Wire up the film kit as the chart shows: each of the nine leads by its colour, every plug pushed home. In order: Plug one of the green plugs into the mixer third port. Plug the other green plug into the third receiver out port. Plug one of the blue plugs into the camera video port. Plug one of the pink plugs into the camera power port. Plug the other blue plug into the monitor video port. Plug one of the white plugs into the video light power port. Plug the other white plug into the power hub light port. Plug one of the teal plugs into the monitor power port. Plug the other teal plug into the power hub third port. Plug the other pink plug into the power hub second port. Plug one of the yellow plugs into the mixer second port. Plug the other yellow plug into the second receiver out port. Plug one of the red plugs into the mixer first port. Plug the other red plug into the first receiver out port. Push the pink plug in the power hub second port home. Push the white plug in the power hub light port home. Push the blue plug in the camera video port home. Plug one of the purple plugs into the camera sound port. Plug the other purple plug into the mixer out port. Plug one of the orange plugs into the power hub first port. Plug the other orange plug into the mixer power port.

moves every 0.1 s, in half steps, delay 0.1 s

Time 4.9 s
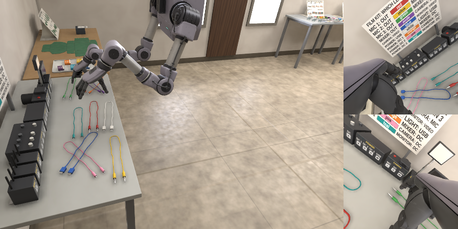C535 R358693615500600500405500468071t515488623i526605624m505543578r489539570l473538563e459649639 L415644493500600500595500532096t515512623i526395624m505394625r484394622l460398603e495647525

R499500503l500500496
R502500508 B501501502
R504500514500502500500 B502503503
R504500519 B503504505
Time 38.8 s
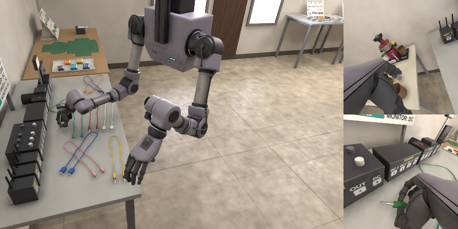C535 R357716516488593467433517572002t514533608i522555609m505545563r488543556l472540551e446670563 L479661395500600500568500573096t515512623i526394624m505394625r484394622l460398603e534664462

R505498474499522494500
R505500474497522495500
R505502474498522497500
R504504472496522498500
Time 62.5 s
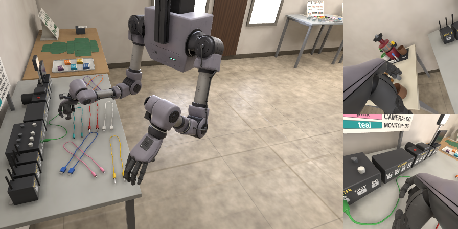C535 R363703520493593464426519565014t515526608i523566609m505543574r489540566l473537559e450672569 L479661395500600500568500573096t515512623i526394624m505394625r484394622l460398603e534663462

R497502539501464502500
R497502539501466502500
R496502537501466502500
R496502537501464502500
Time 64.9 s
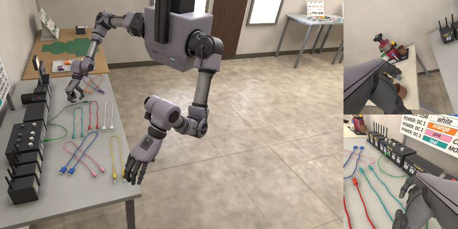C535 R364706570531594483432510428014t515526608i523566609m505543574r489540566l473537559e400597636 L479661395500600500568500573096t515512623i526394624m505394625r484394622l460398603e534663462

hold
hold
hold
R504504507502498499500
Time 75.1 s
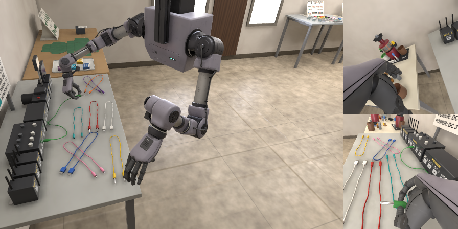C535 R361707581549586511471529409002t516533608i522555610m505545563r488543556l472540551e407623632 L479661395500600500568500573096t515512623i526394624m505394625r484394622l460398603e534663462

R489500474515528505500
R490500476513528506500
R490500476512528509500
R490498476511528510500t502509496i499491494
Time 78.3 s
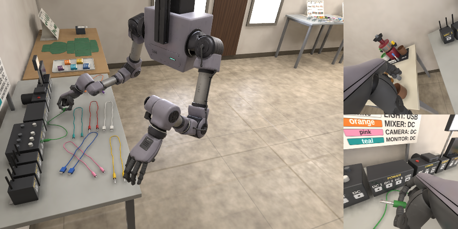C535 R354705540482584449413510547002t516533608i522555609m505545563r488543556l472540551e447667604 L479661395500600500568500573096t515512623i526394624m505394625r484394622l460398603e534664462

R504500479492530498500
R504502479494530497500
R504502479494530497500
R503500477494530497500
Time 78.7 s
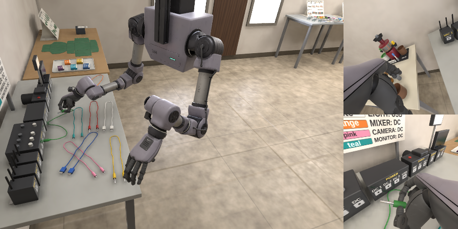C535 R354705535472582450426514565002t516533608i522555609m505545563r488543556l472540551e451671592 L479661395500600500568500573096t515512623i526394624m505394625r484394622l460398603e534664462

R504500479494530494500
R504500479496530493500
R503500477498530492500
R505500476498528492500
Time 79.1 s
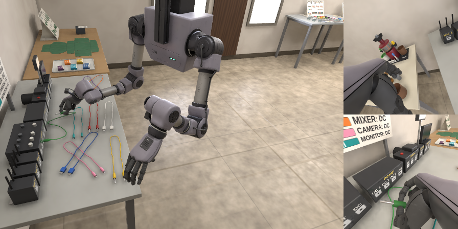C535 R355705531464581454443520580002t516533608i522555609m505545563r488543556l472540551e451672580 L479661395500600500568500573096t515512623i526394624m505394625r484394622l460398603e534664462

R505500476497530490500
R503500477497530488500
R502500476499528487500
R503500473501528486500
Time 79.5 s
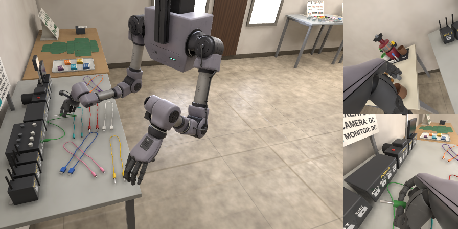C535 R356706526461583461464525590002t516533608i522555609m505545563r488543556l472540551e448671568 L479661395500600500568500573096t515512623i526394624m505394625r484394622l460398603e534664462

R505500474503526482500
R505498476502524480500t501508497
R503498477503520482500t501509496
R502498480504516484500t502509496
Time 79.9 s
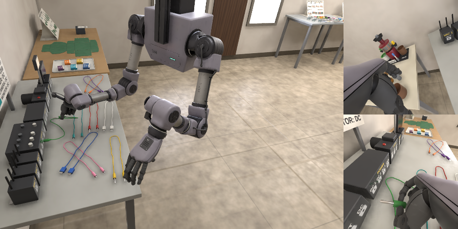C535 R357706521466589469485528595002t516533608i522555609m505545563r488543556l472540551e442668556 L479661395500600500568500573096t515512623i526394624m505394625r484394622l460398603e534664462

R503500485504510484500t502508497i499493496
R503500489503506489500
R502500496501504495500
hold
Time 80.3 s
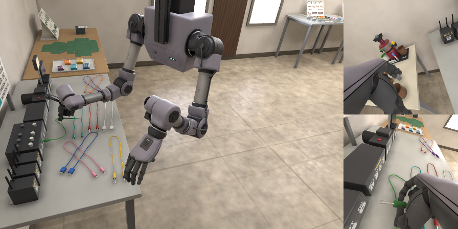C535 R357706518472592473494526596002t515533608i522555609m505545563r488543556l472540551e439666552 L479661395500600500568500573096t515512623i526394624m505394625r484394622l460398603e534664462

hold
hold
B501502505
B505506518
R501500497 B509512536
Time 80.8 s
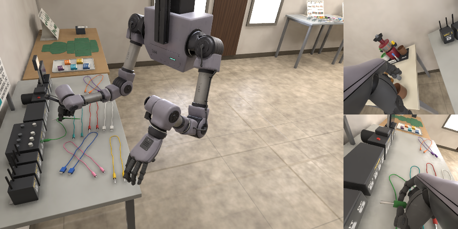C535 R358706516473592473494526596002t515533608i522555609m505545563r488543556l472540551e439666549 L481661395500600500568500574096t515512623i526394624m505394625r484394622l460398603e536664461

B513518551
B515521558
B515520556
B512517548
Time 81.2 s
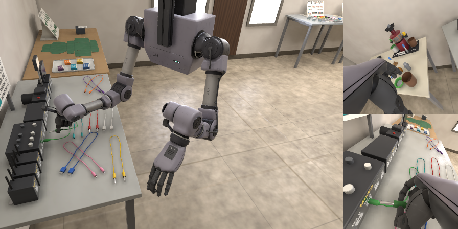C535 R366706483477592469479526594002t515533608i522555609m505545563r488543556l472540551e441666527 L506661382500600500556500583096t515512623i526394624m505394625r484394622l460398603e552663457

B508512534
hold
hold
hold
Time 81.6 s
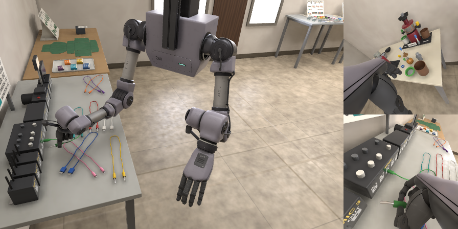C535 R373706467479592468472526592002t515533608i522555609m505545563r488543556l472540551e443666520 L521661378500600500549500587096t515512623i526394624m505394625r484394622l460398603e558663456

hold
hold
hold
hold
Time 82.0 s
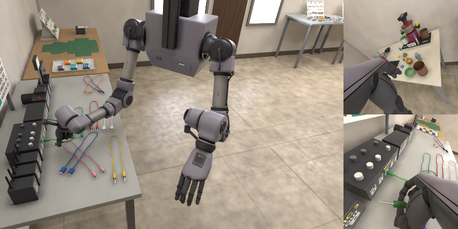C535 R373706468479592468472526592002t515533608i522555609m505545563r488543556l472540551e443666520 L520661378500600500549500587096t515512623i526394624m505394625r484394622l460398603e557663456

hold
hold
hold
hold
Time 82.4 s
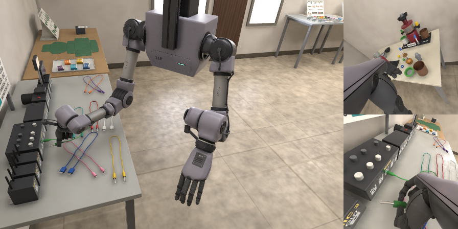C535 R373706468479592468472526592002t515533608i522555609m505545563r488543556l472540551e443666520 L520661378500600500549500587096t515512623i526394624m505394625r484394622l460398603e557663456

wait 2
R500504496499502498500
R502508492496504498500
R504510484494508494500
R506514478493512492500
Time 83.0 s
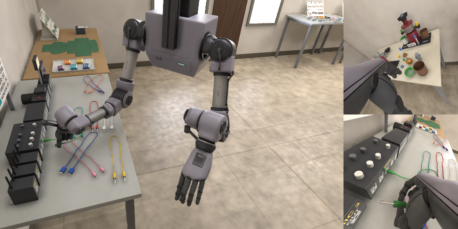C535 R373707466481592466475529593002t515533608i522555609m505545563r488543556l472540551e442665519 L520661378500600500549500587096t515512623i526394624m505394625r484394622l460398603e557663456

R503518473492514491500
R502524471492514491500
R499524470493516492500t503509496i499492495
R499524470495516491500t503511495i499490494
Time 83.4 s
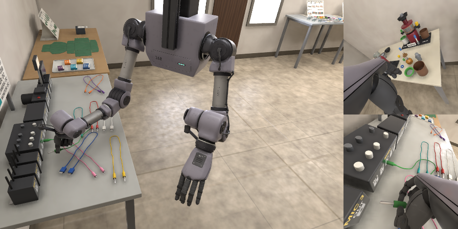C535 R374712460482591463488535593002t515533608i522555609m505545563r488543556l472540551e440662514 L520661378500600500549500587096t515512623i526394624m505394625r484394622l460398603e557664456

R496524470496516493500t504513494i499488493
R491524473497516495500t503509496i499492496m500500499
R489522477499512498500t503510496i499491495
R484516481500508500500t503512494i499489493
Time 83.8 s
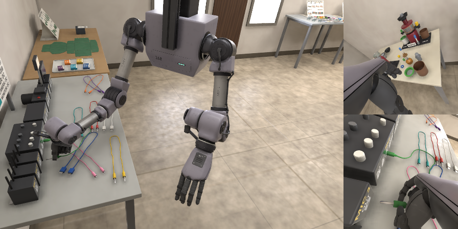C535 R372717454482591464500537593002t516533608i522555609m505545562r488543556l472540551e436658507 L520661378500600500549500587096t515512623i526394624m505394625r484394622l460398603e557664456

R487510487t503514493i499487492
R491506493500502500500t504516492i499486491m500500501
R495504496500502500500t503511495i499490494l500500499
R497500499t503508497i499493496m500501500
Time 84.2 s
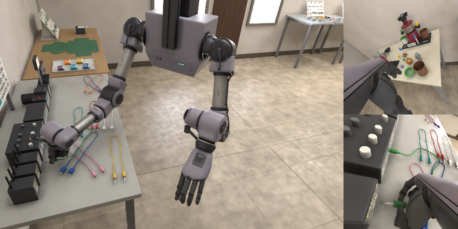C535 R370719452481591464502537593001t515533608i522555609m505545563r488543556l472540551e433655504 L520661378500600500549500587096t515512623i526394624m505394625r484394622l460398603e557664456

hold
hold
Rm500499500
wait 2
R498500501499500503500
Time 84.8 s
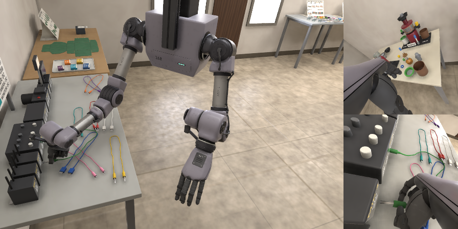C535 R370719452481591464502537593002t516533608i522555609m505545562r488543556l472540550e433655504 L520661378500600500549500587096t515512623i526394624m505394625r484394622l460398603e557663456

R497500499497498506500
R496500498497496506500
R495500499497496506500
hold
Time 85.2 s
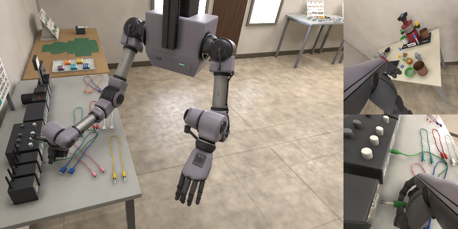C535 R369719452477590462498539592002t516533608i522555609m505545562r488543556l472540550e434656505 L520661378500600500549500587096t515512623i526394624m505394625r484394622l460398603e557663456

hold
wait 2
R497502499
R496502498
R496502498
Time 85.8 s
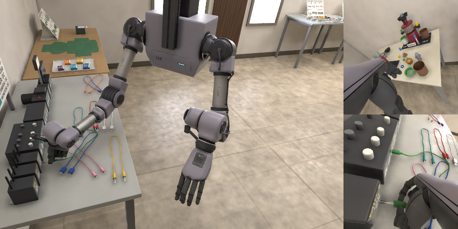C535 R368719452477589462498539592002t516533608i522555609m505545562r488543556l472540550e434656505 L520661378500600500549500587096t515512623i526394624m505394625r484394622l460398603e557663456

R497500499
R496500500
R495500499
R495500499
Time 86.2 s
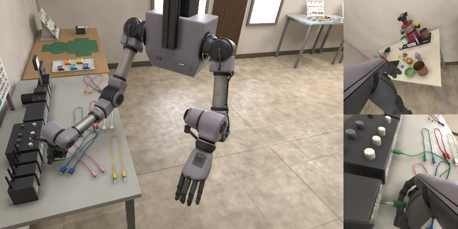C535 R367719451477589462498539592002t516533608i522555609m505545562r488543556l472540550e434655505 L520661378500600500549500587096t515512623i526394624m505394625r484394622l460398603e557663456

R497500499
R497500499
R497500499
R496498498
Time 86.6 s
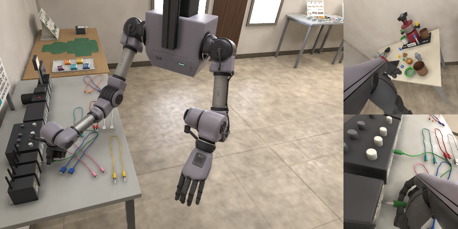C535 R367719451477589462498539592002t516533608i522555609m505545562r488543556l472540550e433655504 L520661378500600500549500587096t515512623i526394624m505394625r484394622l460398603e557663456

R497498499
R496500500
R497500499
hold
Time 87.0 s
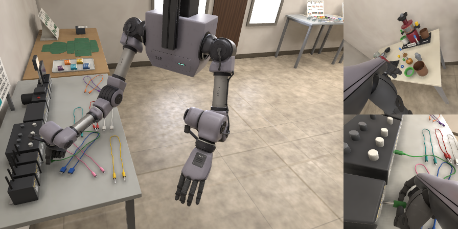C535 R366719451477589462498539592002t516533608i522555609m505545562r488543556l472540550e432654504 L520661378500600500549500587096t515512623i526394624m505394625r484394622l460398603e557663456

hold
hold
R499500498
R496500498
